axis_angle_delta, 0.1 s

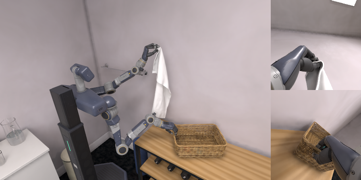R 414 -536 106, 20 -27 -94, 55 -76 34, 2, tips 16 40 122, 18 57 124, 4 58 123, -12 58 123, -27 62 109. L 509 -357 751, 67 -70 26, 17 -19 -97, 0, tips 14 -39 125, 21 -51 126, 3 -51 125, -12 -47 122, -28 -49 110. Camera -544 -1021 999, 68 60 -42, 63 -78 -8

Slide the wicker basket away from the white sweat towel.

right position: -0.1 -0.1 -0.1; rotation: -0.20 0.13 -0.97 0.3; gripper: 0.0; thumb: 0.3 2.1 -0.9; index: 0.1 -1.8 -0.8; middle: 0.0 -0.6 -0.2; ring: 0.0 -0.3 -0.1; little: 0.0 0.0 0.0
left position: 0.0 0.0 0.0; thumb: 0.5 -3.5 -1.7; index: -0.3 2.0 -0.9; middle: 0.2 0.9 -0.5; ring: 0.0 0.0 0.0; little: 0.0 -0.1 0.0
